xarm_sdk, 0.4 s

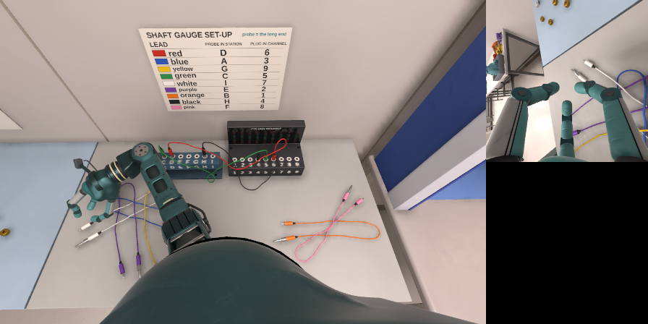R 437 381 1002, -28 67 -69, 28 -63 -72, 30, tips 0 -23 153, 20 12 153, -20 12 153. Base. Camera 100 -14 1635, 55 -11 -83, -20 -98 0
arm.set_servo_cartesian([436.6, 381.2, 1001.7, -133.6, -0.5, 23.7])
arm.set_gripper_position(172)
arm.move_thumb(0.0, -23.4, 153.0)
arm.move_index(20.0, 11.6, 152.6)
arm.move_middle(-20.2, 11.7, 152.6)
base.move(0.0, 0.0, 0.0)

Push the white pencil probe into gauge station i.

arm.set_servo_cartesian([424.6, 389.9, 998.9, -130.2, -0.3, 23.0])
arm.move_index(20.2, 11.5, 152.6)
arm.move_middle(-20.4, 11.6, 152.5)
base.move(0.1, 0.0, 0.0)
